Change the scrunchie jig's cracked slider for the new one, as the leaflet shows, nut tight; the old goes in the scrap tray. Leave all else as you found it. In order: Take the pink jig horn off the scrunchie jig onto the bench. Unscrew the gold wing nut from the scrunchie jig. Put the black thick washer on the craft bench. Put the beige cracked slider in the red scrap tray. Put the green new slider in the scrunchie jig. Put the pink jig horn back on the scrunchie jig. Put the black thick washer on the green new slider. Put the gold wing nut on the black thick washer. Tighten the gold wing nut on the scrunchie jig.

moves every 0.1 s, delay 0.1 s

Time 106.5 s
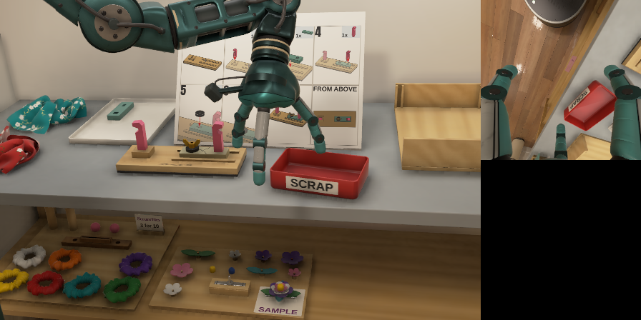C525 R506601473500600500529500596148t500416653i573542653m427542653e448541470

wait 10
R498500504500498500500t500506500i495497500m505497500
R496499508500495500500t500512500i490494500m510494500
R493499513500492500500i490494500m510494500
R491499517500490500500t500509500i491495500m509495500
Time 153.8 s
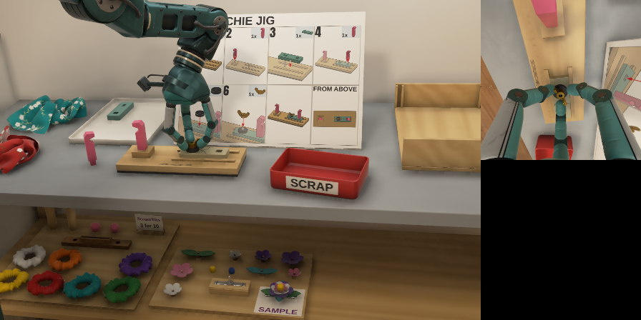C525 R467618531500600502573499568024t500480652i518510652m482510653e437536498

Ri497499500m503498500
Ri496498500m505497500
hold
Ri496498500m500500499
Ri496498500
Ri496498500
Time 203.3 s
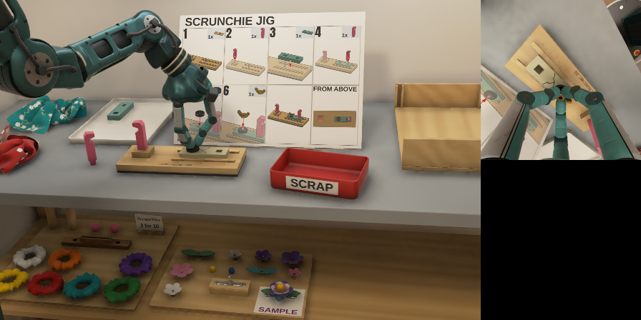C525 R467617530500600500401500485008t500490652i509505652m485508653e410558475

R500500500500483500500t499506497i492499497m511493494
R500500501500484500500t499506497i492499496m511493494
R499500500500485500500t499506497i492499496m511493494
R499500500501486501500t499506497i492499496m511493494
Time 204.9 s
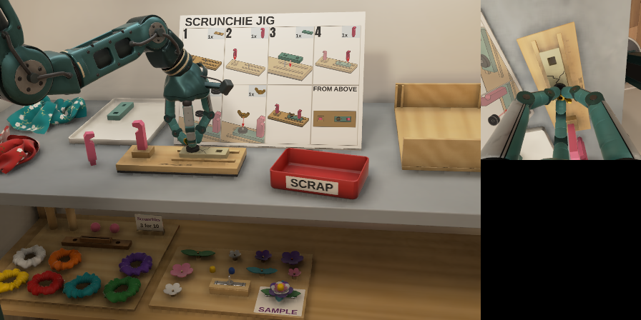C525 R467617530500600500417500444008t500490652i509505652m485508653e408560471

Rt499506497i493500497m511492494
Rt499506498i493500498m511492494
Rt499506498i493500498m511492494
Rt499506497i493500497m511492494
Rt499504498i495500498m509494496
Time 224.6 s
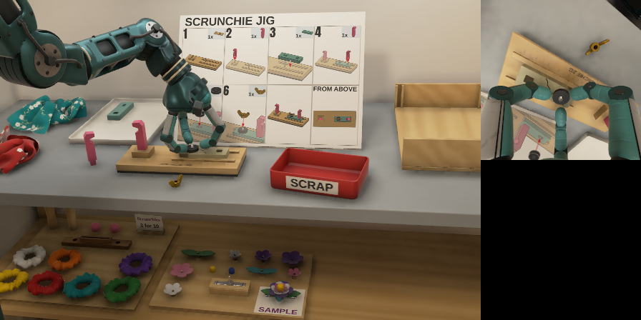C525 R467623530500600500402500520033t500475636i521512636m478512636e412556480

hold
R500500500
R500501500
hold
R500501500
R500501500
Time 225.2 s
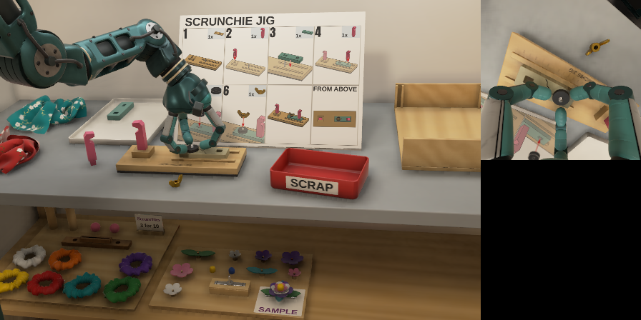C525 R467623530500600500402500520033t500475636i521512636m478513637e412556480

R500501500
R500502500
hold
R500501500
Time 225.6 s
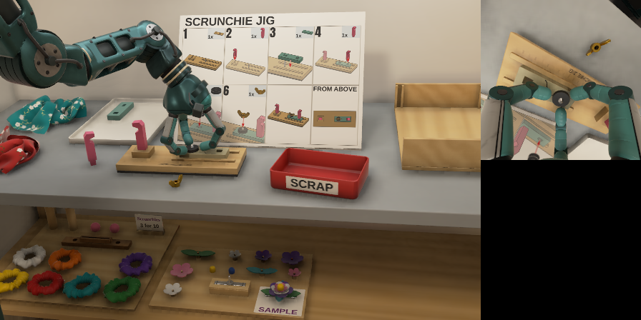C525 R467624530500600500402500520033t500475636i521512636m478513637e412556480

R500501500
R500501500
R500501500
hold
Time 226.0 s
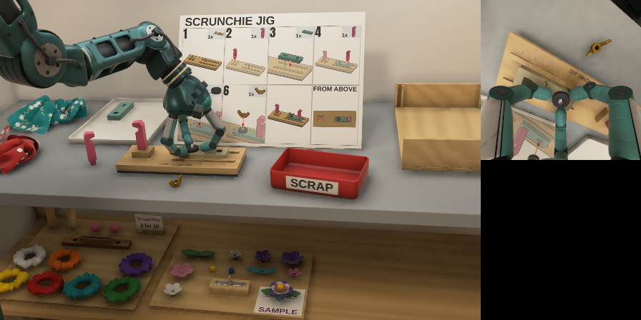C525 R467624530500600500402500520033t500475636i521512636m478513636e412556480

hold
hold
R500501501
R500502501
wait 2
Ri501501501
Rm499501501
Rt500499501
hold
Rm498501501
Ri502501501
Rt500504500i497498500m503498500
Rt500505500i496498500m504498500
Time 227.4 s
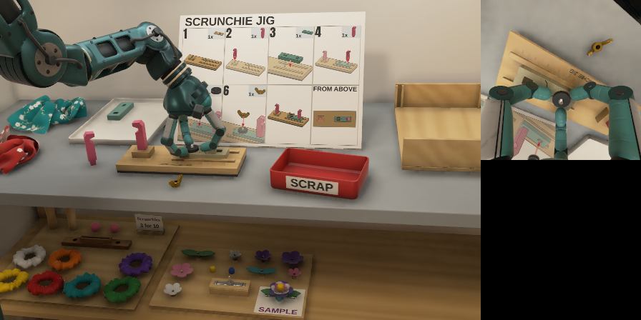C525 R467624531501600501402500520034t500475636i522513636m478513636e412556480

R500501500
Rt500504500i496498500m504498500
Ri496498500m504498500
Rt500498500i500500501m501499500
R500502499t500499499i498499499m502499499
Rt500501498i496498497m504498497
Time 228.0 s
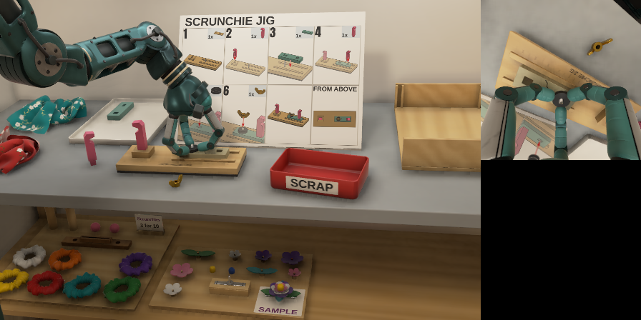C525 R467624531500600501402500520024t500479636i518510637m482510637e412556480

R500501500
R500501500t500503499i496498498m504498498
hold
hold
R500501500
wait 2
R500497500
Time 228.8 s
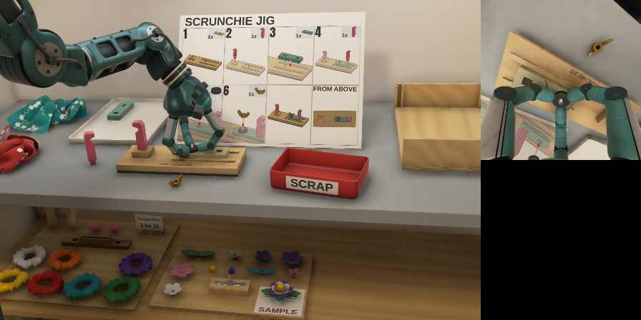C525 R467624531500600500402500520023t500480635i517510635m483510636e412556480

R500493499
R500491500
R499491500
R499491500
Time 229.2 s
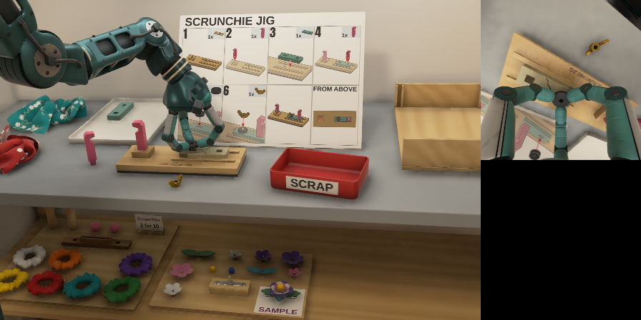C525 R467622530500600500402500520023t500480636i517510636m483510636e412556480

R500493500
R501496500
hold
R500500500
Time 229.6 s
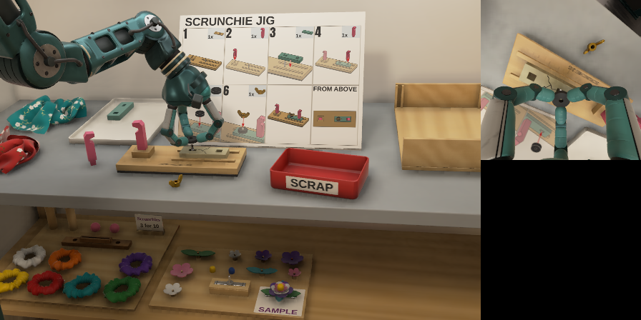C525 R467619530500600500402500520023t500480636i517510636m483510636e411557480

hold
hold
R498500496500498500500
R496499492500496500500
R495499488500493500500
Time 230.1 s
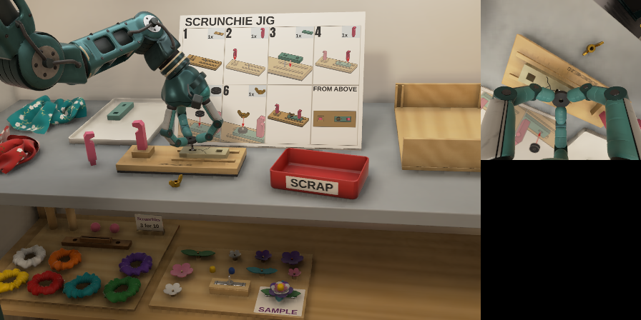C525 R466619529500600500402500518023t500480636i517510636m483510636e411557479

R494499485500491500500
R491499481500488500500
R489499479500486500500
R487499478500486500500
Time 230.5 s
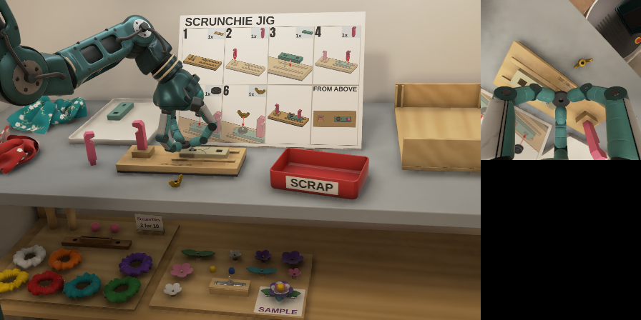C525 R463619522500600500400500502023t500480636i517510636m483510636e406560471

R486499479500486500500
R484501483500488500500
R481502488500491500500
R477504494500493501500
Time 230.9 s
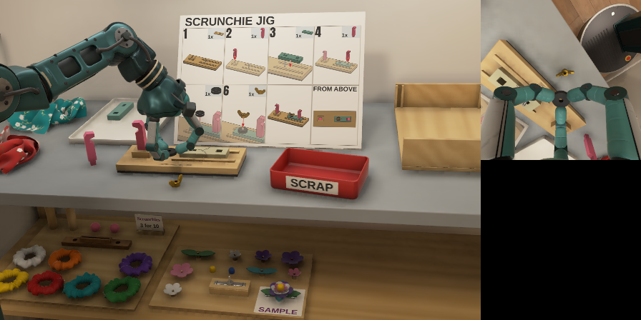C525 R456618514500600500401501483023t500480636i517510636m483510636e398562460

R474505498500494501500
R473506499500495500500
R473505499500495500500
R474505499500495500500
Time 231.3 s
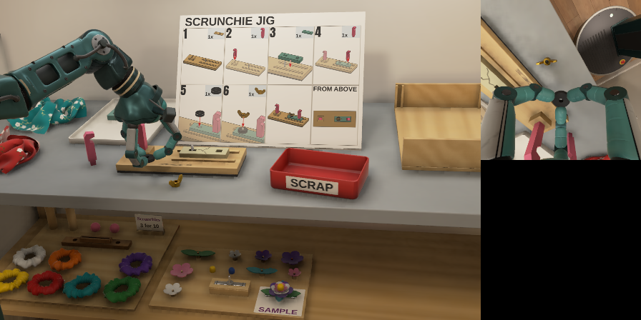C525 R445621513500600500403500474023t500480636i517510636m483510636e393563453

R475505501500495501500
R475507504
R475509505
R477510505500500500500
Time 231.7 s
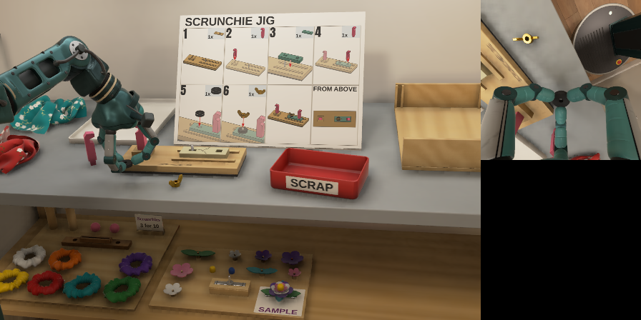C525 R433623513500600500405500469023t500480636i517510636m483510636e391563448

R479511505i495498498m504499498
R484512504i495498498m504499498
R490512503i495498498m504499498
R495510502i496499498m504499498
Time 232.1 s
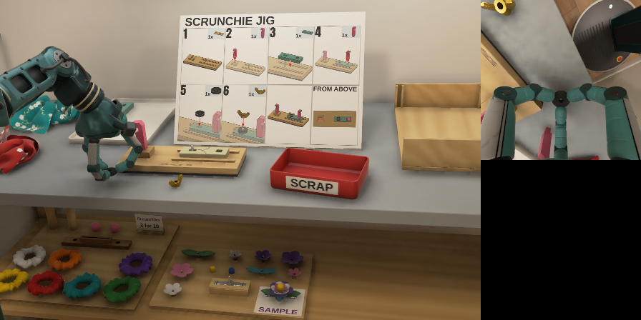C525 R425628515500600500405500469022t500480636i517510636m483510636e391563446

R498508501i496499498m504499499
Ri496499498m504499499
R500501500i495499498m504499499
Ri495499498m504499498
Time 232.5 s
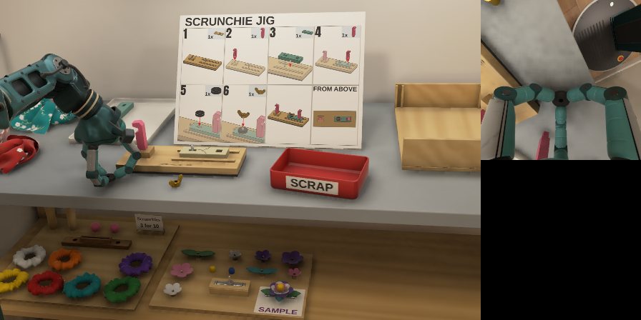C525 R424631516500600500405500469022t500480636i517510636m483510636e392563447

Ri495499498m504499498
R500501500i495499498m504499498
Ri495499498m504499498
R500502501i495499498m504499498
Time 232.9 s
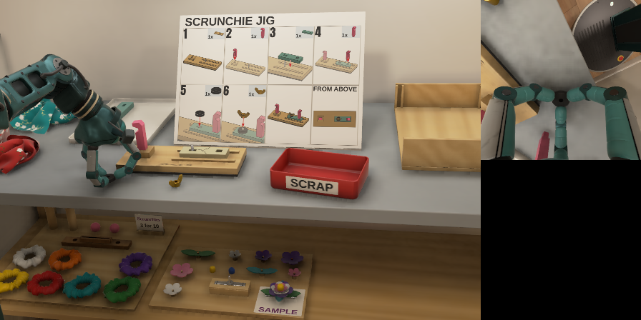C525 R424631516500600500405500469022t500480636i517510636m483510636e391563447

R500502501i495499497m505499497
R500501500i495499497m505499497
R500501500i495499497m504499498
Ri495499498m504499498
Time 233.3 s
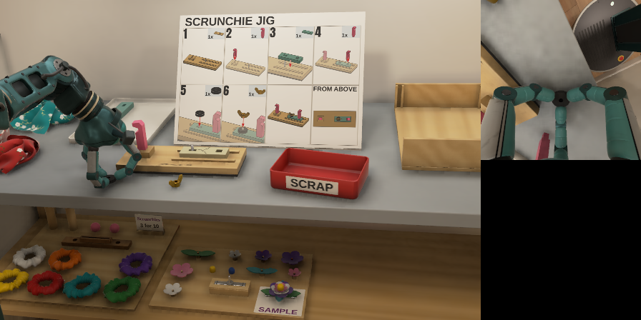C525 R424632516500600500405500469022t500480636i517510636m483510636e392563447

R500501500i495499498m504499498
Ri495499498m504499498
R500501500i495499497m504499498
R500502500i495499497m504499498
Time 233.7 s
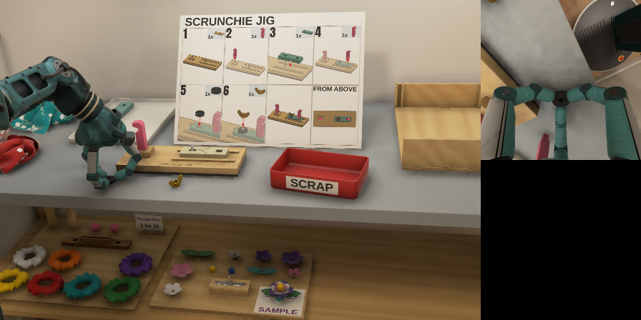C525 R424632516500600500405500469022t500480636i517510636m483510636e392563447

Ri495499497m504499498
R500501500i495499498m504499498
R500501500i495499498m504499498
R500501500i495499498m504499498
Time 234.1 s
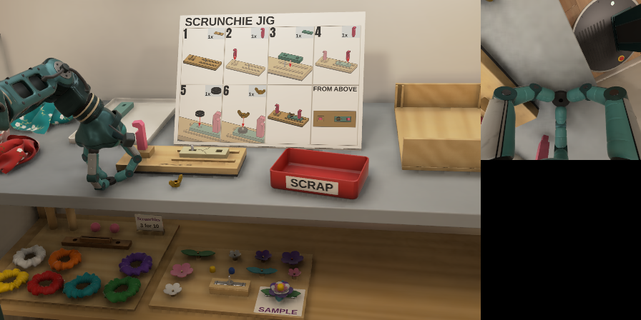C525 R424633516500600500405500469022t500480636i517510636m483510636e392563448

R500502500i495499498m504499498
Ri495499498m504499498
R500500500i496499498m504500498
Ri496499498m504499498
Ri495499497m504499498
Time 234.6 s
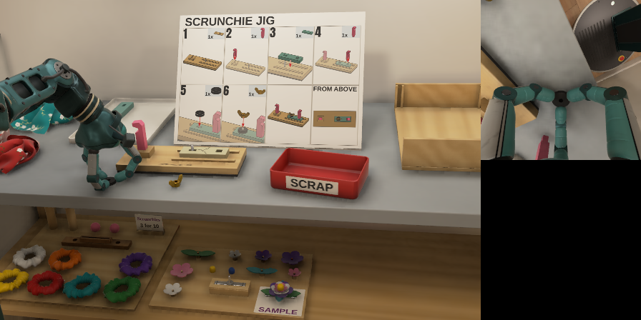C525 R424633516500600500405500469022t500480636i517510636m483510636e392563448

Ri495499497m504499498
Ri495499497m504499498
Ri495499498m504499498
Ri496499499m503500499
Rt500501500i499500500m501500500
Rt500499500i501500500m499500500
Rt500498500m499501500
Rt500498500i502501500m498501500
Rt500497500i502501500m498501500
Rt500494500i505503500m494503500
Ri507504500m493504500
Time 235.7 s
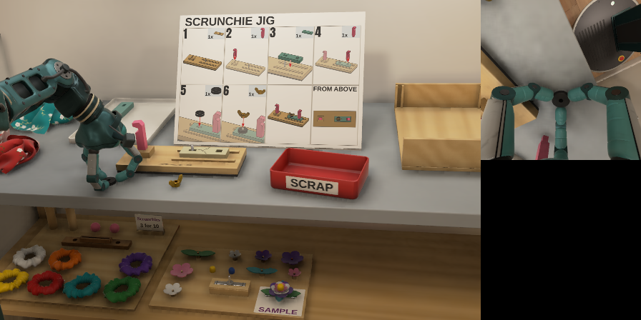C525 R424633516500600500405500469026t500478636i519511636m482511636e392563448

Ri507504500m493504500
Rt500498501i503502501m497502501
Rm500500501
hold
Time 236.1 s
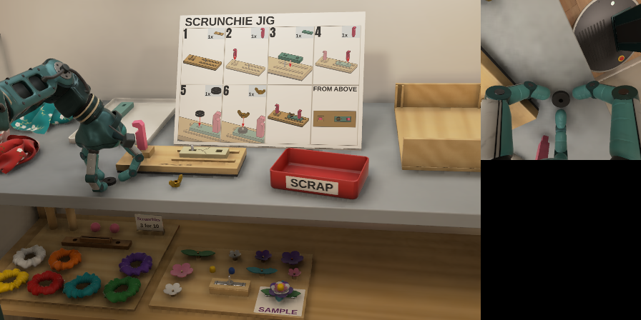C525 R424633516500600500405500469040t500472636i525514636m475514636e392563448

Ri499499501
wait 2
R501496500
R502491499
R502485499
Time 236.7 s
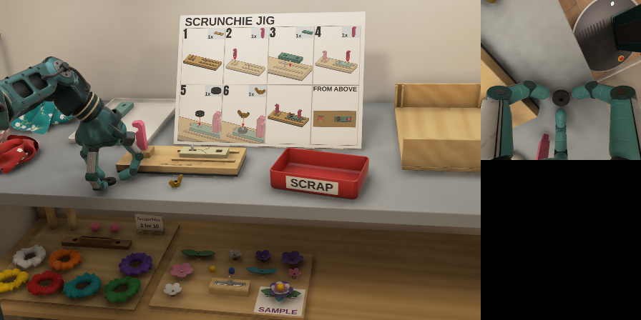C525 R424632516500600500405500469039t500472637i524514637m476514637e392563447

R504481499
R510480498500502500500
R517482496500504500500
R524485495500506500500
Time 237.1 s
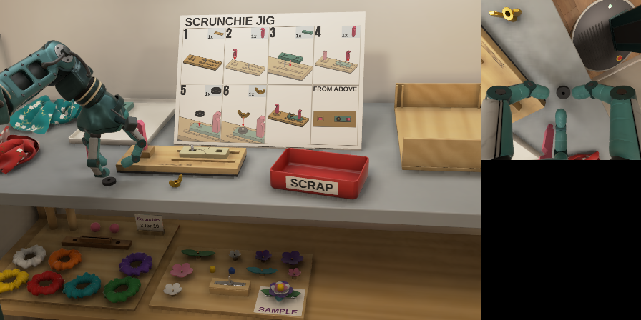C525 R428624515500600500404500471039t500472637i524514637m476514637e391563447

R528489494500507500500
R530491494499508500500
R531492493499508500500
R531492493500508499500
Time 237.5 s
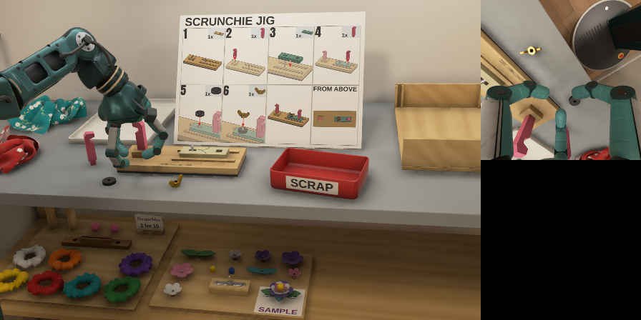C525 R440619512499600500402499481039t500472637i524514637m476514637e391563450

R530493493500508499500
R527494495500509499500
R523495499499511500500
R519496506499513500500
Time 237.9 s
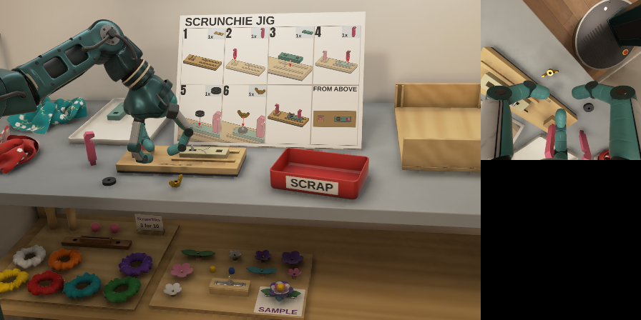C525 R453616510500600501400500495039t500472637i524514637m476514637e395563455

R515498511500515499500
R513499513500516499500
R513499514500516500500
R514498514500516500500
